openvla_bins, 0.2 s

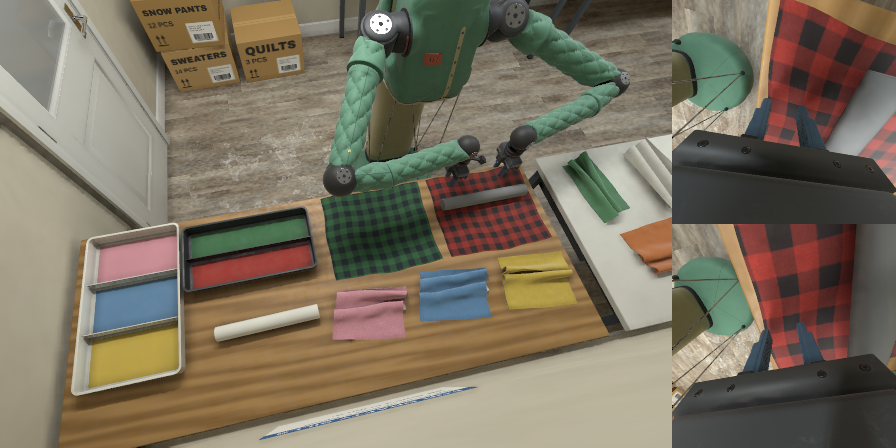R 483 -192 1468, 0 43 90, 21 88 -42, 36. L 696 -233 1485, -1 42 91, 20 89 -42, 36. Base. Camera 1272, 1 -43 -90

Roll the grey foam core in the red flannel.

128 131 134 128 128 128 82 129 132 134 128 128 128 83 128 128 128
